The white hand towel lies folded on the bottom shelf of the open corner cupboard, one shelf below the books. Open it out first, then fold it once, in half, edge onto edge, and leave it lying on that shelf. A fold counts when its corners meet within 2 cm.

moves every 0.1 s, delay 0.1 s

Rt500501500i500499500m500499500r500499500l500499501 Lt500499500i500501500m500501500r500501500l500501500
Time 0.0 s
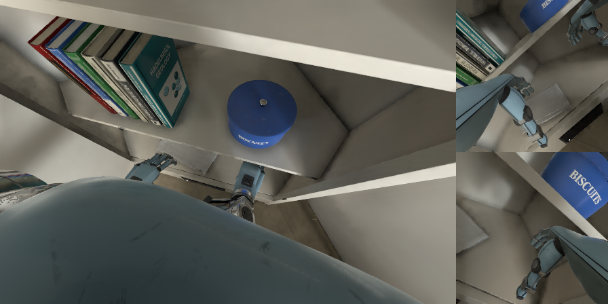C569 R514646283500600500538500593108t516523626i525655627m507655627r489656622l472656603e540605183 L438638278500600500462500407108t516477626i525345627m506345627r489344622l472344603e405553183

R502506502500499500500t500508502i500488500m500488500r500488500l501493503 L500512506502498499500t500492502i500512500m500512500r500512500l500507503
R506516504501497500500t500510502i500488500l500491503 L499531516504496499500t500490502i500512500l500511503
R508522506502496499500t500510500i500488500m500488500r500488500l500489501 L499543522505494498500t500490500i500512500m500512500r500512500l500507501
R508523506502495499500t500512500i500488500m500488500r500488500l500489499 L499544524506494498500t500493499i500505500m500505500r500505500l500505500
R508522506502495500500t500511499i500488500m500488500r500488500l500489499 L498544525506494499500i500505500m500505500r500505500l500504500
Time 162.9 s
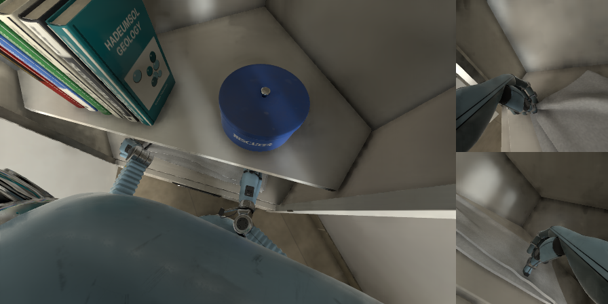C569 R520674293500592539525463589039t516561627i524617627m507617627r489618622l473620606e555606196 L392675327513597519590497457000t516415624i525402626m507403626r489405623l472402606e419600231

L502500494500500501500e498498496
L502500493e498498495
L502501494e500499495
L503501494e502499494
L502500494e502499494
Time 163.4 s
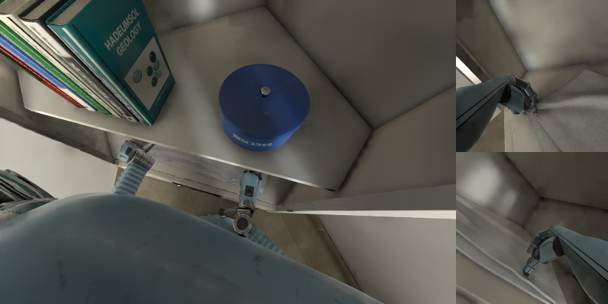C569 R520674293500592539525463589039t516561627i524617627m507617627r489618622l473620606e555606196 L393675323512597519590498457000t516415624i525402626m507403626r489405623l472402606e419600229

L501500496
hold
hold
hold
L501496499
L501492498
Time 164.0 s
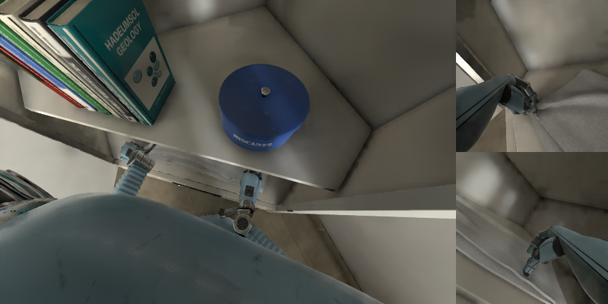C569 R520674293500592538525463589039t516561627i524617627m507617627r489618622l473620606e555606196 L393675322512597519590498457000t516415624i525402626m507403626r489405623l472402606e419599227

L501492498500501500500
L503493498
L504495496
L505498494
L506500493
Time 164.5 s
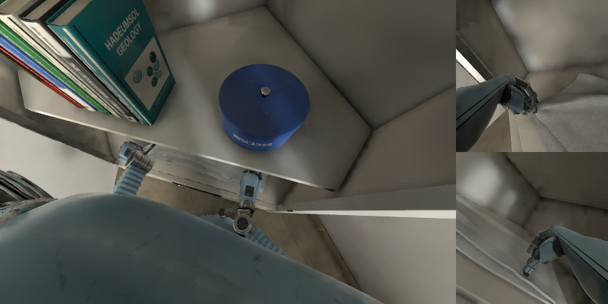C569 R520674293500592539525463589039t516561627i524617627m507617627r489618622l473620606e555606196 L394672321512597519590498456000t516415624i525402626m507403626r489405623l472402606e419599225

L507500493
L505500496500500499500
hold
L500500500
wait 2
L498503500
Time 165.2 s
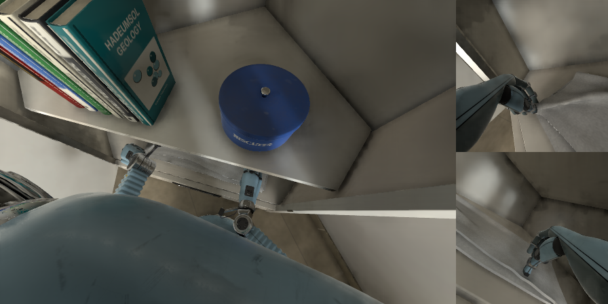C569 R520674293500592539525463589039t516561627i524617627m507617627r489618622l473620606e555606196 L397672318513597519590497456000t516415624i525402626m507403626r489405623l472402606e420598222

L497507501
L496507502500499501500
L496506502
L495504502
L494502502
